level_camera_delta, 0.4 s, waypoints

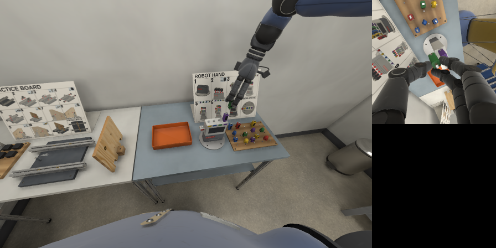R 209 360 467, -25 96 -14, -28 -21 -94, 4, tips 0 -15 176, 15 20 178, -15 4 175. Base. Camera 613, 0 75 66, 100 0 0

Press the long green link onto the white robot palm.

R451508460500500502496t500507497i500490497m500499500 B500500500
